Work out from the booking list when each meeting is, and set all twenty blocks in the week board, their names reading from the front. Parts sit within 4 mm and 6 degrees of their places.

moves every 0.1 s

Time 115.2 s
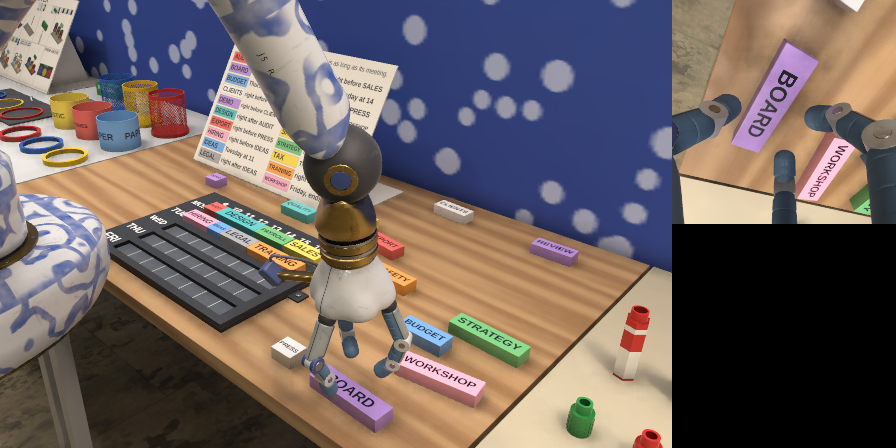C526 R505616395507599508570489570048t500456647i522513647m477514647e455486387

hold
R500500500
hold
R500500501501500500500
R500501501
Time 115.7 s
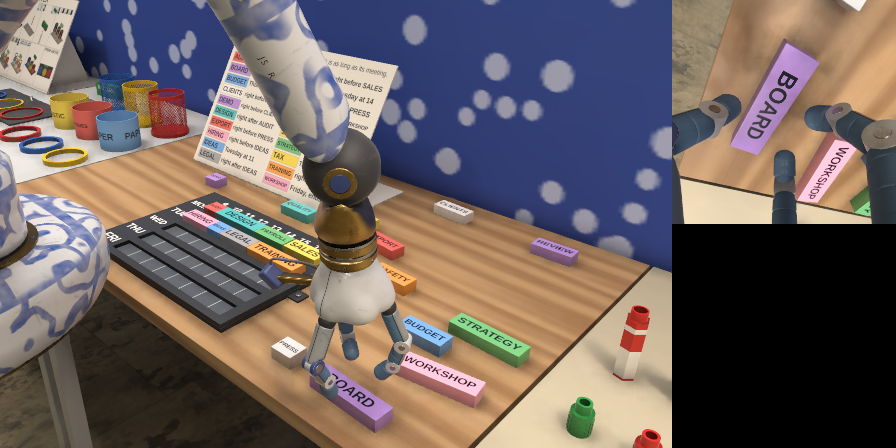C526 R505616395508599508570489570048t500456647i522513647m477514647e455486386

R501504500
R501507500
R500510500
R500511501
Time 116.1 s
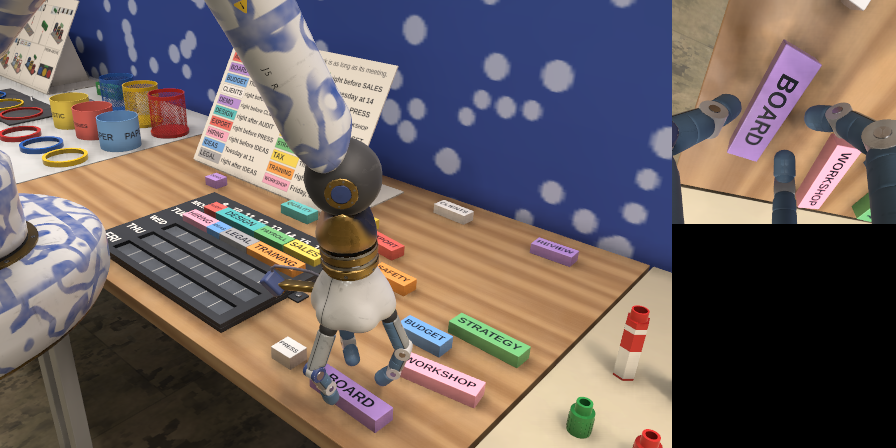C526 R505619395508599509570488570048t500456647i522513647m477514647e457488386

R501511501
R500508501
R500505500
hold
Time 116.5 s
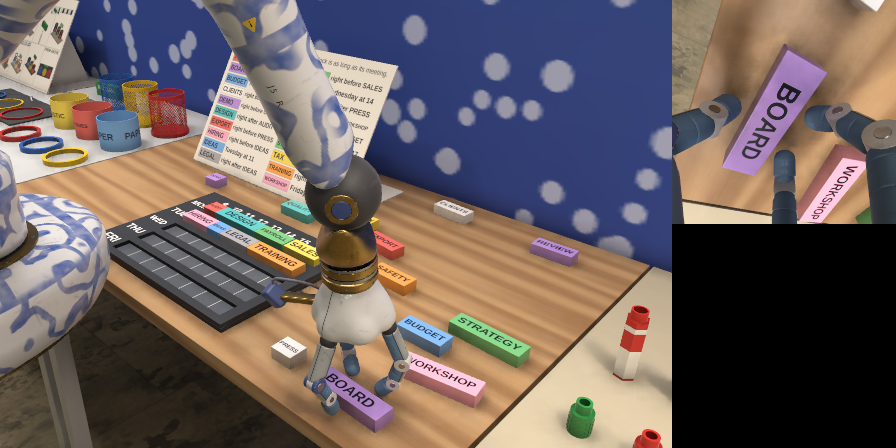C526 R505623395508599509570488570048t500456647i522513647m477514647e459491386

hold
hold
Rt500508500i497498500m504497500
Rt500507500
Rt500507500i497498500
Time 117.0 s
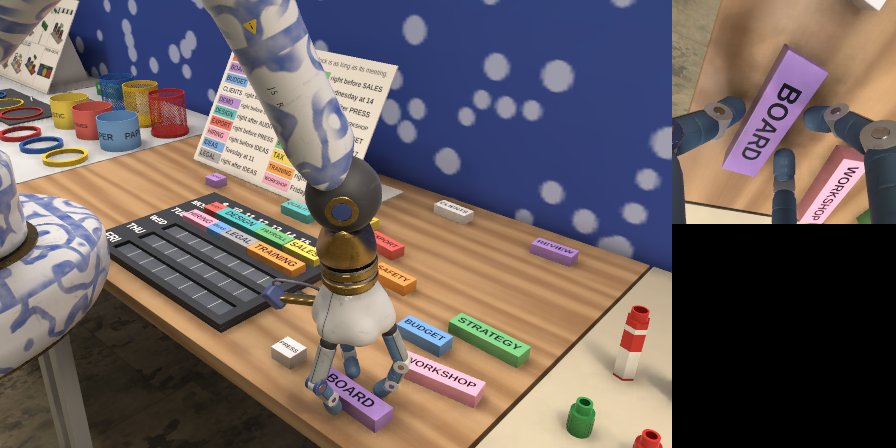C526 R505623395508599509570488570042t500462647i521512647m480512647e459491386

Rt500507500i497498500
Rt500507500i498499500
Rt500507500
Rt500508499m501499499
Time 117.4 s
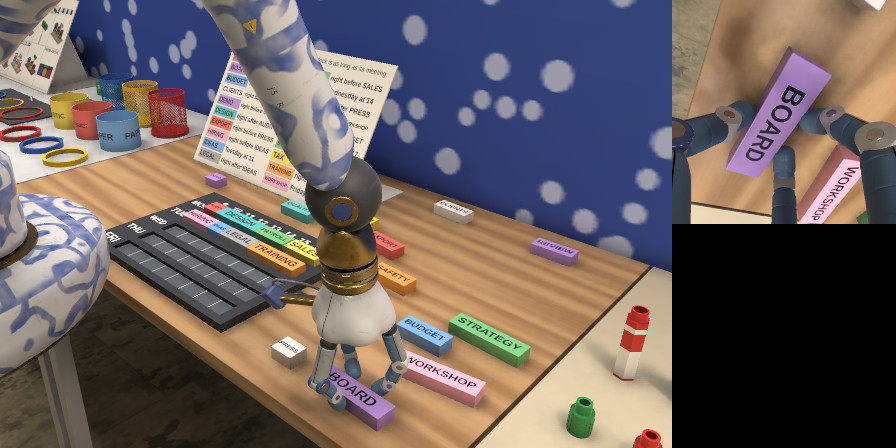C526 R505623395508599509570488570035t500468647i519511647m481511647e459491386

Rt500509498i499498500m502498499
Rt500510497i499497499m502497498
Rt500511496i498495499m503495498
Ri498493498m503493498
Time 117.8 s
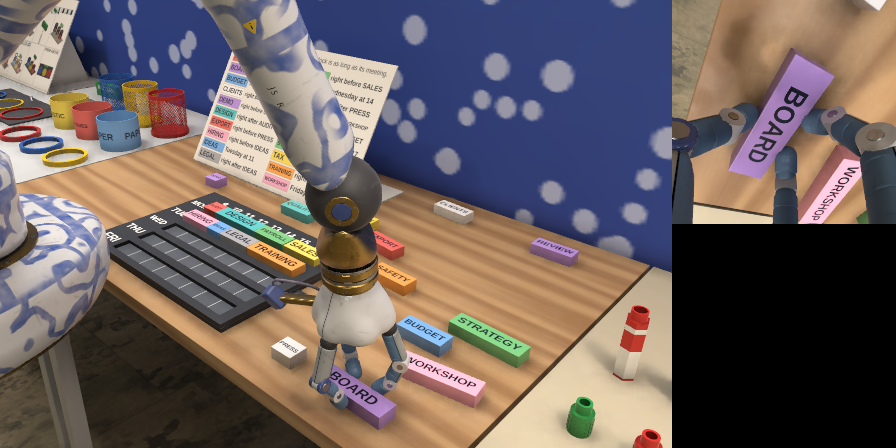C526 R505623395508599509570488570034t500470647i519512647m482513647e459491386

Rt500511496i497492497m503492498
R500499500
R500496500
R500490500
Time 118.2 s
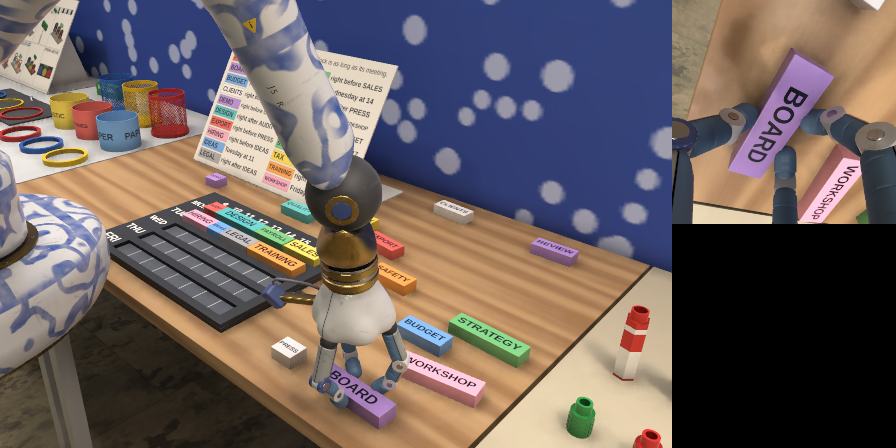C526 R505623395508599509570488570033t500470647i518512646m482512647e459490386

R499482501
R498475503
R492473512
R485474523
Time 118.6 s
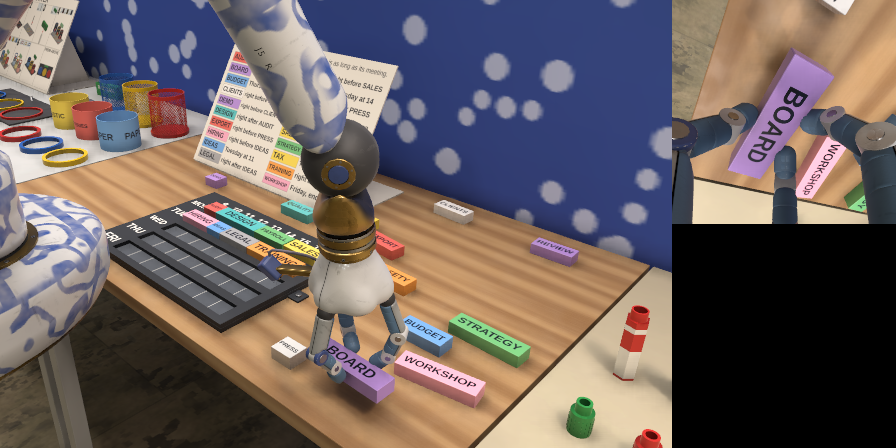C526 R504613397508599509570488570033t500470647i518512646m482512647e453483388

R478482534
R473492539
R471498541
R470499541500499501500
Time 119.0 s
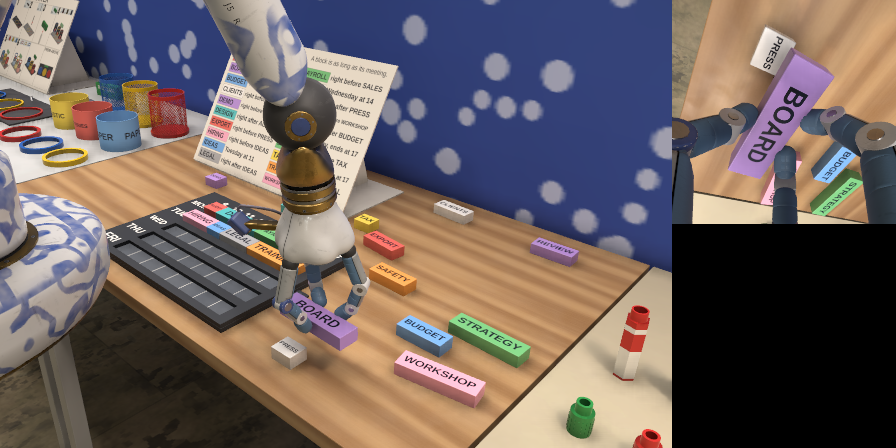C526 R493608413508599508571488570033t500470647i518512646m482512647e447476398

R470500542
R470501542
R471501542500500501500
R471500542
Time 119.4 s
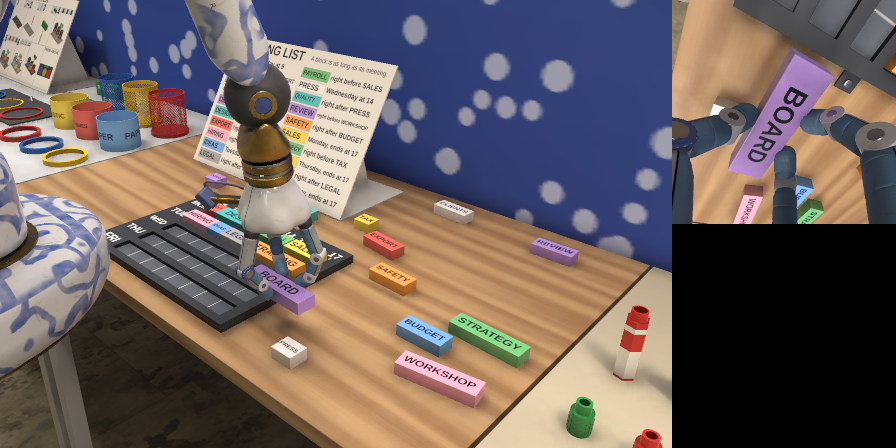C526 R480609431508599508570489570033t500470647i518511646m482512647e442473412

R471499542500499501500
R470499542
R471499541
R471499541
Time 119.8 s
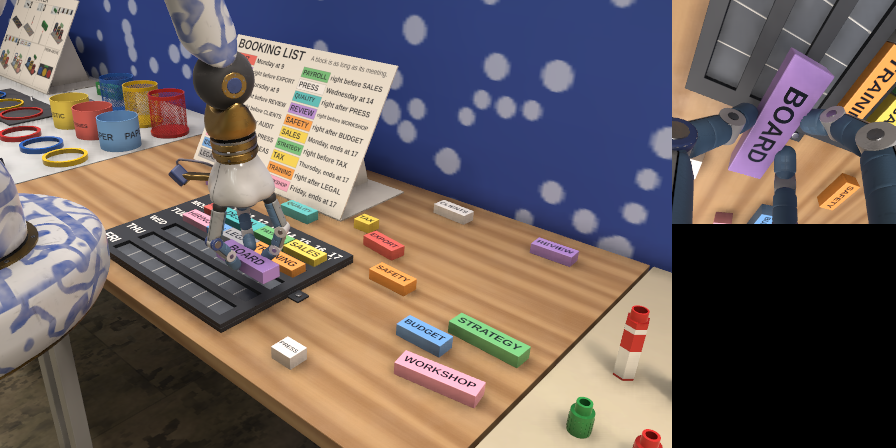C526 R467608449507599508570490571033t500470647i518511646m482512647e435472425

R471499542500499501500
R471499542
R471500543
R471500543
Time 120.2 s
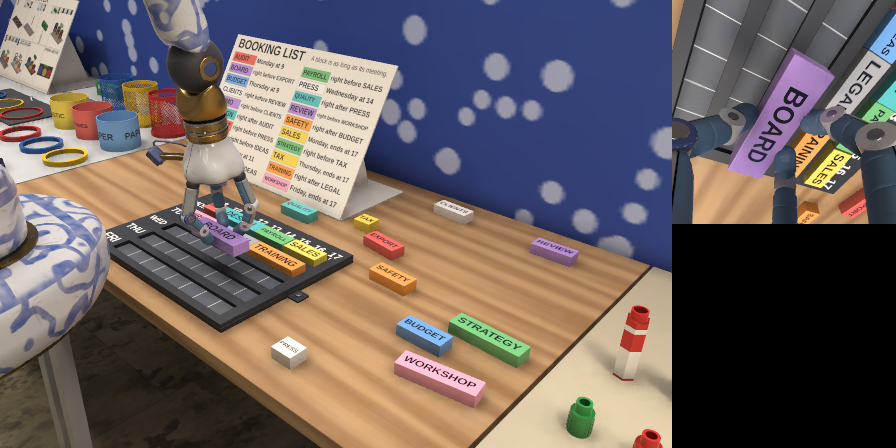C526 R454608468506600507569490572033t500470647i518511646m482512647e426472438

R471500543500499501500
R471501542
R473504539
R475509536
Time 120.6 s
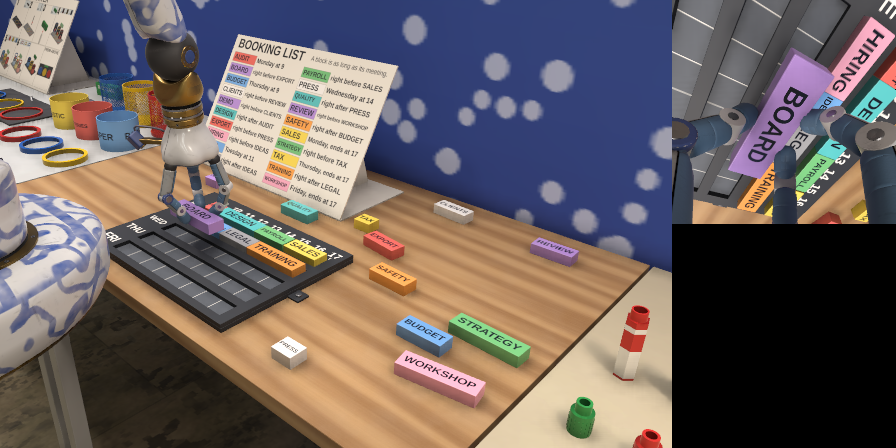C526 R443609484505600507569491572033t500470647i518511646m482512647e417475449

R483516525
R491520512
R497517504
R499512501
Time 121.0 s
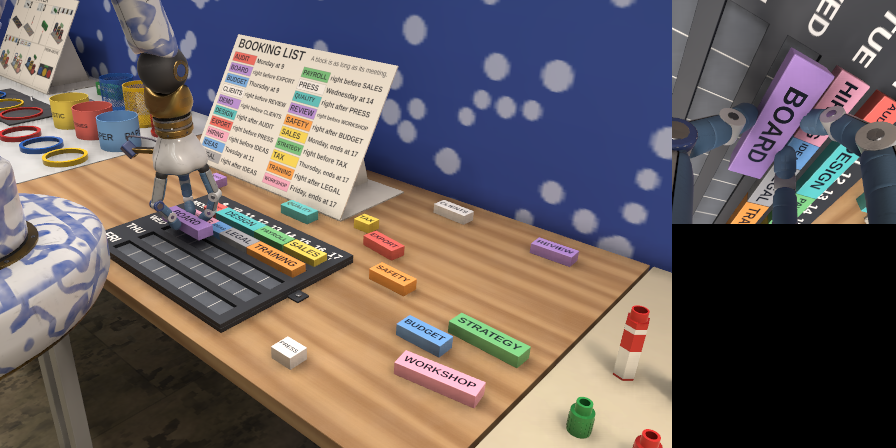C526 R437616493505600507569492572032t500470647i518511646m482512647e415481457

R500506499
R501501499
hold
hold
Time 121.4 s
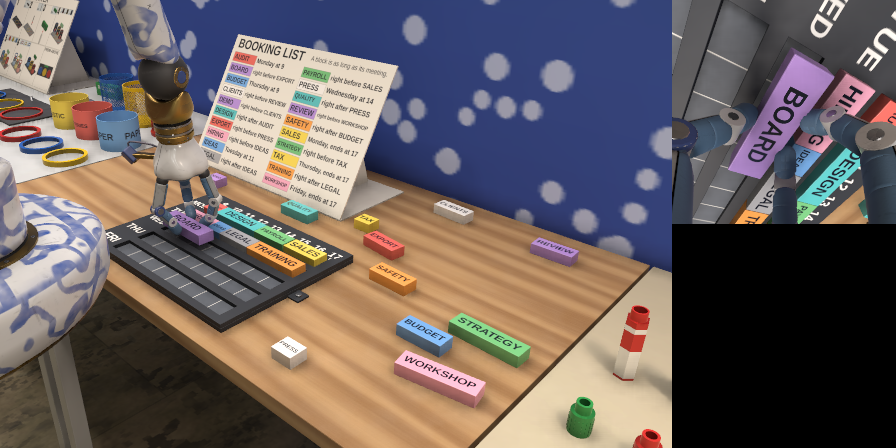C526 R437618493505600507569491572032t500470647i518511646m482512647e416482458

R499501500
R498502500
R498502500499500499500
R498502500
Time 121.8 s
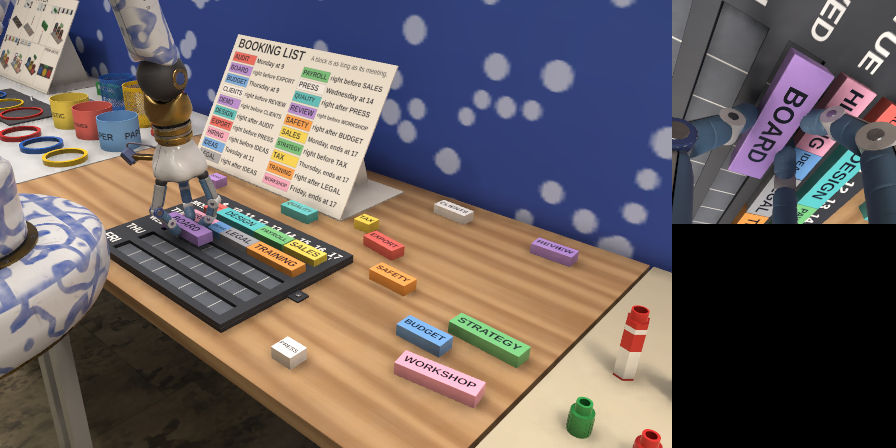C526 R436619493506600507569491572032t500470647i518511646m482512647e415482459

hold
hold
hold
R500500500
R500501500500499500500
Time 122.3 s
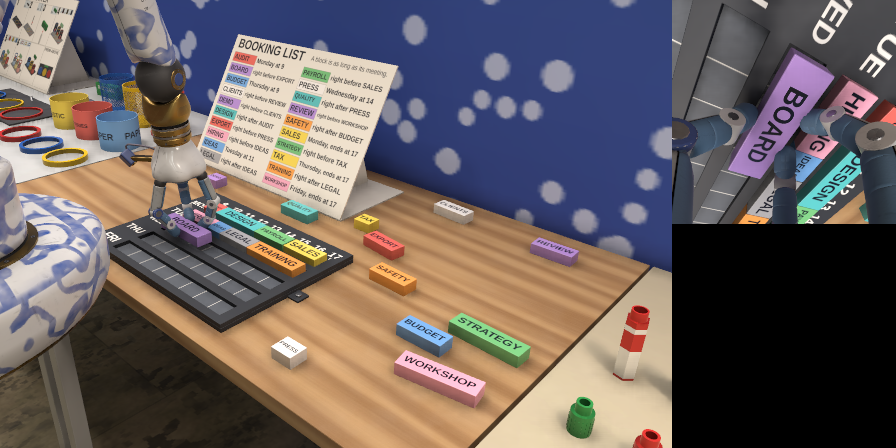C526 R436619493506600506569491572032t500470647i518511646m482512647e415483459

hold
R500502500
hold
R500501499
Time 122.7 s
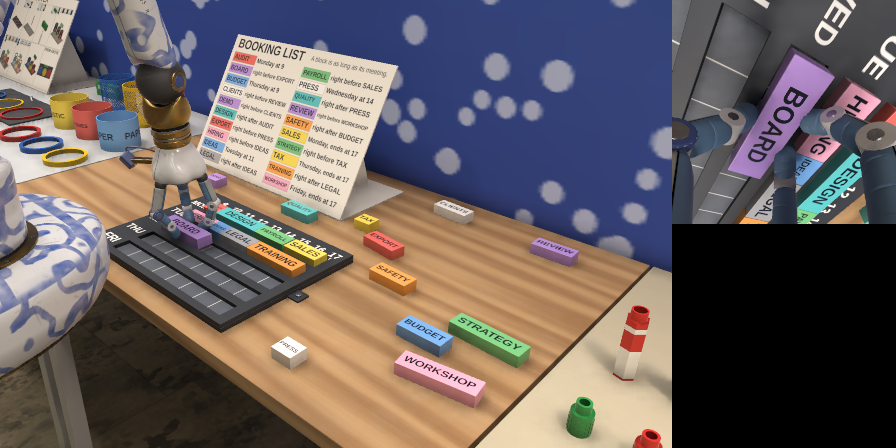C526 R436620493506600506568491573032t500470647i518511646m482511647e415483460

R500501499
R499501500
R499501501
hold
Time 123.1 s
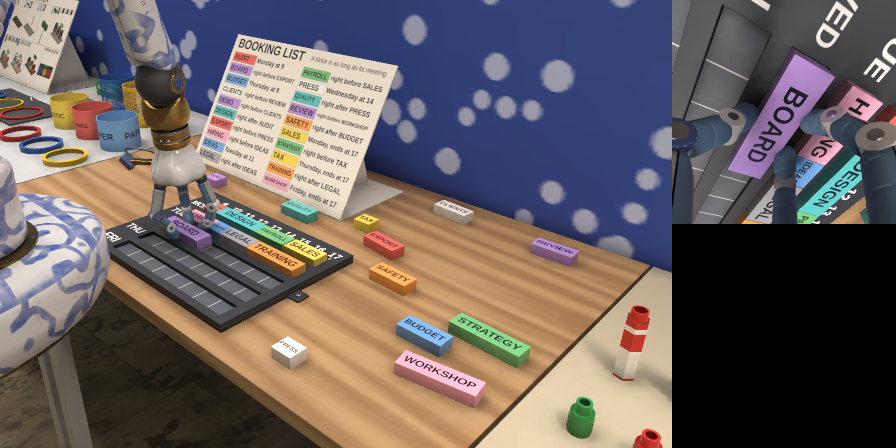C526 R436621493506600506568491573032t500470647i518511646m482511647e415484460

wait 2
R500500500t500494500i503502500m497502500
Rt500495499i503502499
hold
Rt500495500i504502500m497502500
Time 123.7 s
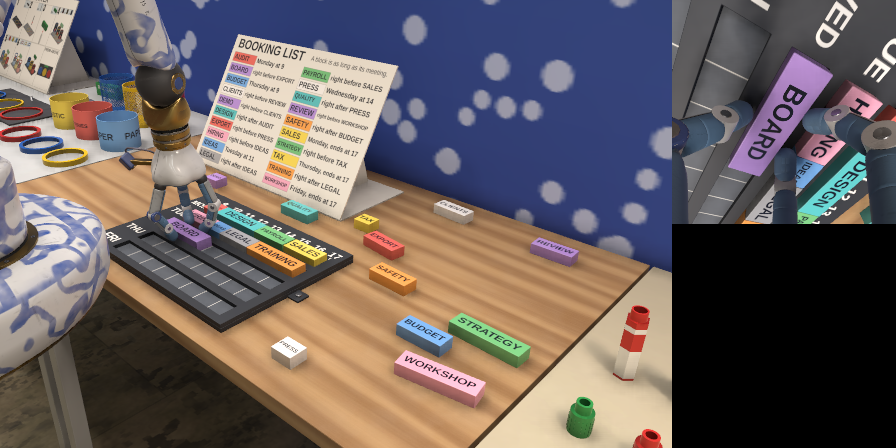C526 R436621493506600507568491573040t500465646i520513645m479513647e415484460

R500500500t500492500i502501501m498500500
Rt500492501i501500501m499500500
Rt500491501
Rt500493500
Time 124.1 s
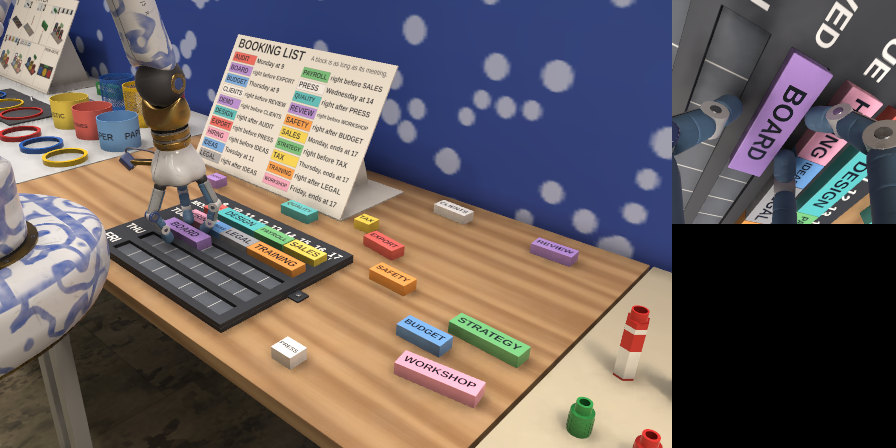C526 R436621493506600507568491573048t500456647i522514646m478513647e415484460

Rt500497500
Rt500501500m499500500
Ri501500500
Rt500502500
R500499500t500501500
R500496500
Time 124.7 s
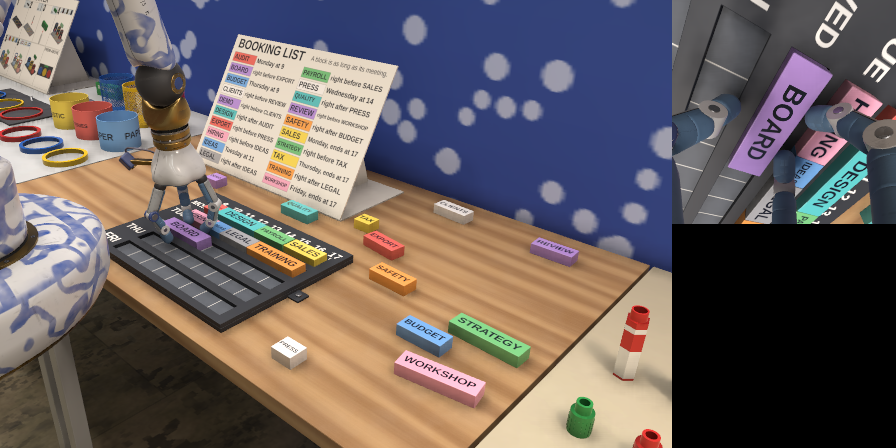C526 R436620493506600507568491573049t500456647i523514646m477513647e415484460

R500491500
R503484499
R508479499
R521480498500501500500
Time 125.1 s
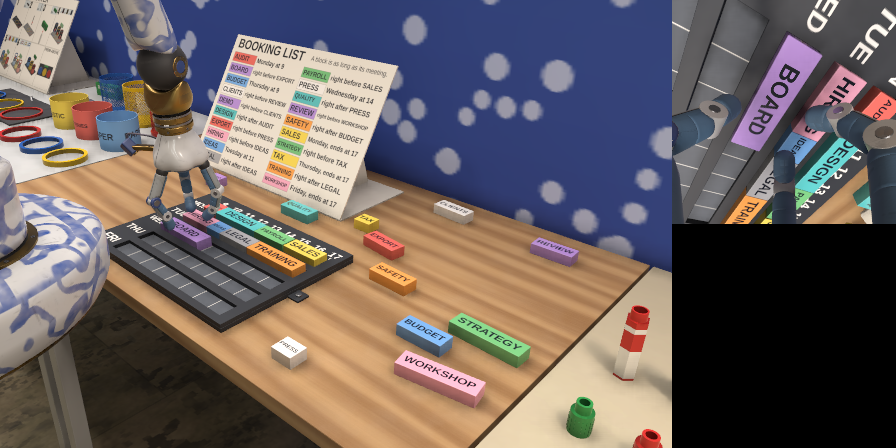C526 R438613493506600507568491573048t500456647i523514646m477513647e414480456

R533485498
R543492498500502500500
R547497497500503500500
R549500497
